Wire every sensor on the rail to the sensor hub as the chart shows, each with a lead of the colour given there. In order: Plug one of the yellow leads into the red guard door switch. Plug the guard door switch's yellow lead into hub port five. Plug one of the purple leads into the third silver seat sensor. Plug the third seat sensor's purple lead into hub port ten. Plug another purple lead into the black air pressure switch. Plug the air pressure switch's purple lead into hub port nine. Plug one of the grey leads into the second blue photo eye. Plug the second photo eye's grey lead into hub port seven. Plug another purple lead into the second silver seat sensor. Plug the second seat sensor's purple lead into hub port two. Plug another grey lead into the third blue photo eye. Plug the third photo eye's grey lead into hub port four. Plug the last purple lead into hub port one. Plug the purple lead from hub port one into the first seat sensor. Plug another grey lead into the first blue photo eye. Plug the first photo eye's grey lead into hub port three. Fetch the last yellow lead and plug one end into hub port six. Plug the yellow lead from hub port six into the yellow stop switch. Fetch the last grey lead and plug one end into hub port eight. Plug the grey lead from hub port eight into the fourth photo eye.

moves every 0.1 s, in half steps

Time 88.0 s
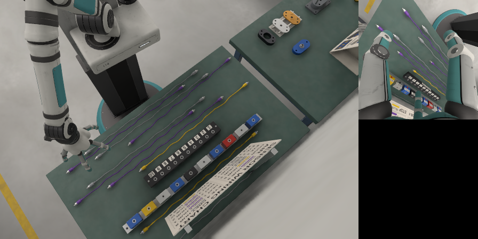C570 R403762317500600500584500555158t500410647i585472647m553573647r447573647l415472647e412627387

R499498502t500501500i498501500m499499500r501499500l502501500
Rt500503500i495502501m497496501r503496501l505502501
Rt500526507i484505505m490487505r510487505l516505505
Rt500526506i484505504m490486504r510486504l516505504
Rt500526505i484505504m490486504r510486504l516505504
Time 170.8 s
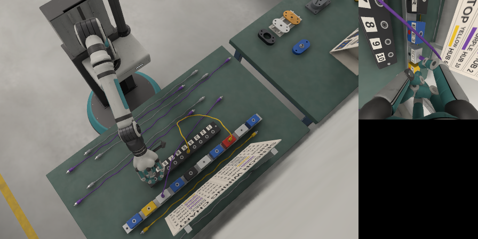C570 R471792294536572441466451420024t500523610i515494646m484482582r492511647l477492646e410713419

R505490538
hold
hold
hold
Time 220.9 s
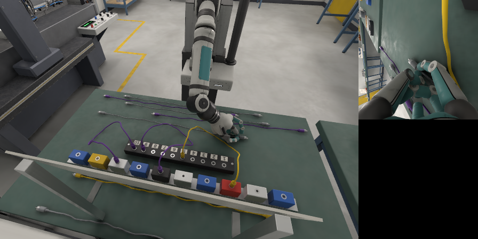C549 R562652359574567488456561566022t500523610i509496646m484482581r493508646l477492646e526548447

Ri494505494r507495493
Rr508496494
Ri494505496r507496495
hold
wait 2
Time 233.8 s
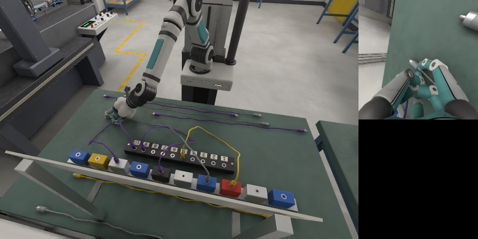C549 R418651386426567505551560438024t500523610i514495647m484482582r492511647l477492646e507548453

hold
Ri502503501r501504501
Ri504505501r502506501
Ri494507498r508496498
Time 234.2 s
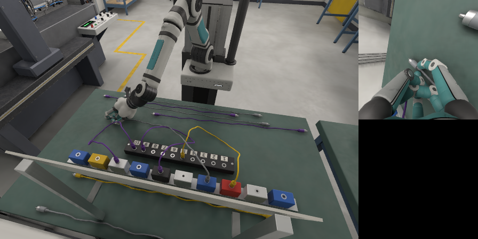C549 R418651386426567504551560438024t500523610i512494646m484482581r491510646l477492646e507549453

Ri488508492r511490492
Rr509491492
Ri494506495r506496495
Ri496506496
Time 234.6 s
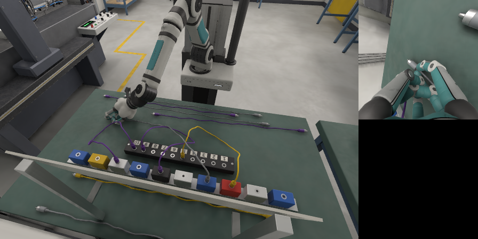C549 R418652386426567505551560438021t500523609i508496644m484482582r494507644l477492646e507549453

Rr507497496
hold
hold
hold
hold
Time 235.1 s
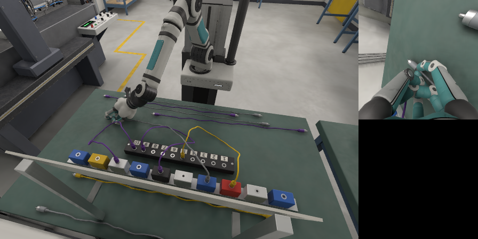C549 R418652386426567505551560438021t500523610i509496644m484482581r494507644l477492646e507549453

R506472498496500500500
R514440492489504498500
R529410485476510492500
R545396477463516486500
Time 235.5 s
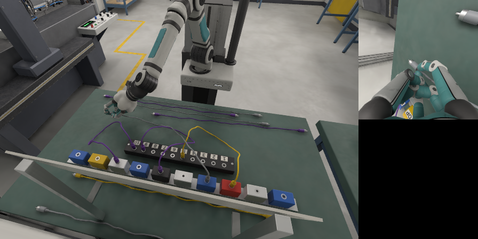C549 R423638383429570499549549428022t500523610i510498644m484482582r495508644l477492646e511544459

R561400468457518478500
R571416462456518469500
R574434457457518465500
R574446457458518462500
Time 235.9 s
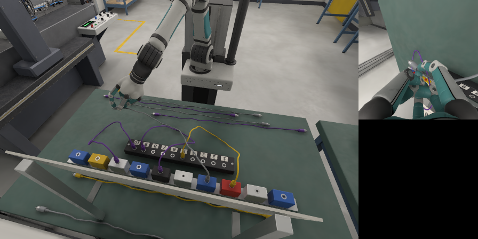C549 R439621374445581483545512411022t500523610i510498644m484482581r495508644l477492646e519539469

R572452460460516457500
R571454460461514455500
R571458460461514455500
R571460460463514454500
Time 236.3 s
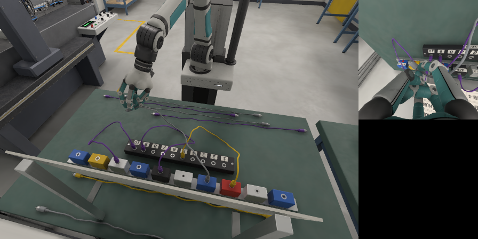C549 R456612364469588463531473409022t500523609i510498644m484482582r495508644l477492646e522537475

R570464459465512453500
R570468452466510451500
R575476444468508448500
R575490439471508447500
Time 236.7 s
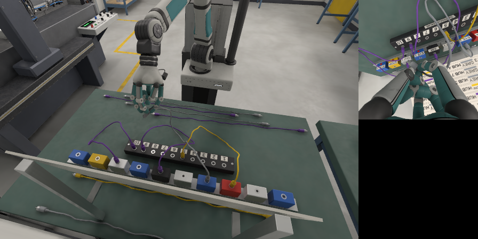C549 R473606352497583444509444417022t500523610i510498644m484482581r495508644l477492646e523537476

R567526440479510446500
R554564450490512444500
R530600472497514448500
R507614489504516454500
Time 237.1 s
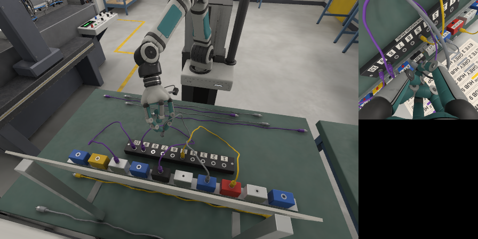C549 R483618343520576438482441421022t500523609i510498644m484482582r495508644l477492646e518540467

R495598481504512471500
R490568463502506489500
R491534459
R492512467
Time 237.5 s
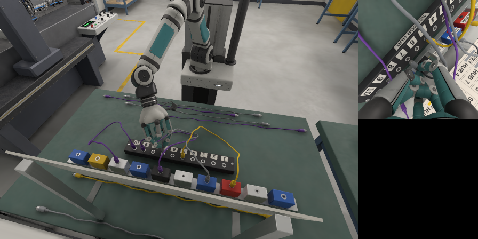C549 R482634336526575439469446421022t500523610i510498644m484482582r495508644l477492646e511546456

R496500482
R498498494
hold
hold
hold
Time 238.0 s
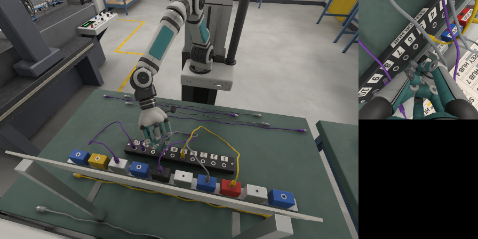C549 R481634333526575439470446422022t500523609i510498644m484482582r495508644l477492646e510547454

R500500506500500496500
R499502509503500492500
R497502510504500494500
R497502510504498494500
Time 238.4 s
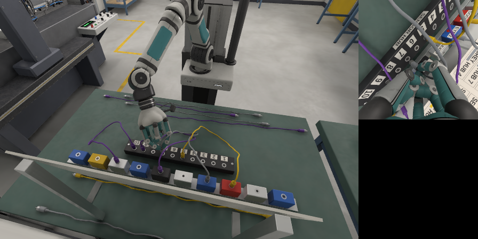C549 R481634335529575440467449421022t500523610i510498644m484482582r495508644l477492646e509547454

hold
R500502504501500497500
R501502502
R499506503
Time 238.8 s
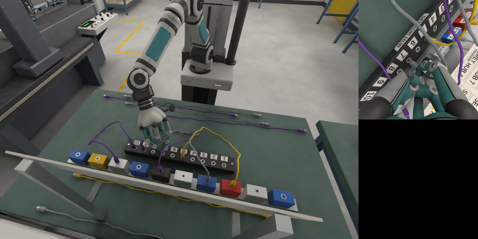C549 R481635335531575441467451420022t500523610i510498644m484482581r495508644l477492646e509548453

R499506503
R500508504
R500510504
R500510504
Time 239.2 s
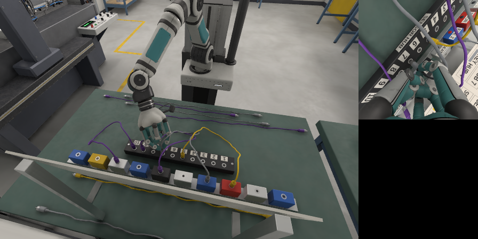C549 R481637336531575441467450420022t500523610i510499644m484482582r496510644l477492646e509548453

R500512504
R500514504
R500516504
R500516506
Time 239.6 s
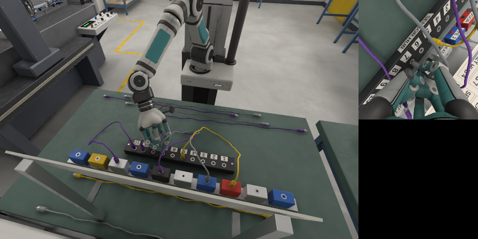C549 R481638336530575441467450420023t500523610i512500645m484482581r498511644l477493646e508548453

R500518506
R500520504
R501522504
R502524506r501490496
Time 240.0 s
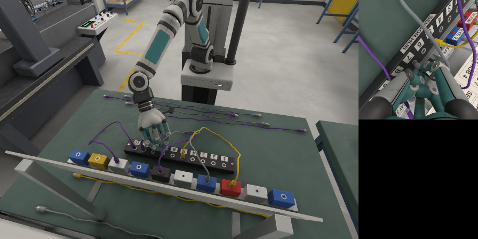C549 R480640337530574440467450420024t500523610i513502645m484482582r499513644l477493646e508548453

R503520503
Ri490499495
hold
R503512501
R504502494
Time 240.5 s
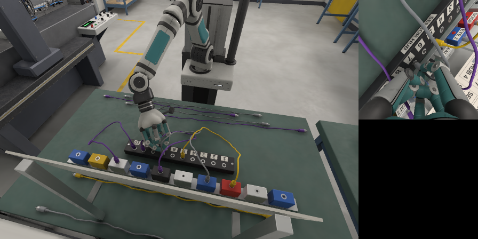C549 R480640337530574440467450420024t500523610i513502644m484482581r498512644l477493646e508548453

R507492489
R505492492
R504496499
Ri494504496r505495496
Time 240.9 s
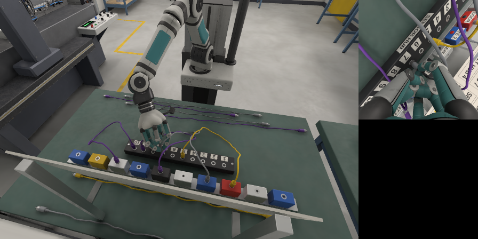C549 R481639335530575441467451420021t500523609i510498644m484482582r495508644l477492646e508549452

hold
Ri507498500r496506500
hold
Rr496505500
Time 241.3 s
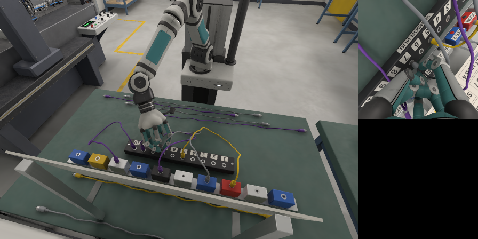C549 R481639335531575441467451420025t500523610i514496643m484482581r493512644l477492646e508549452

Ri504498501r497504501
Ri500499502r499500502
Ri497500501r501498501
Ri496501501r501497501
Ri498500501r501498501
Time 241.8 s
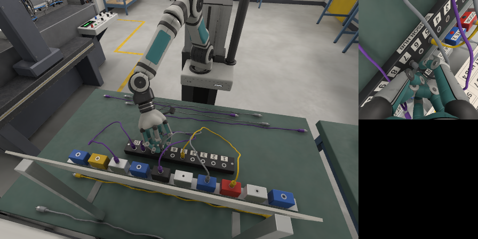C549 R481639335531575441467451420025t500523609i514496645m484482582r492513645l477492646e508549452

hold
Ri500500501
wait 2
R490488523
R480474548501498504500
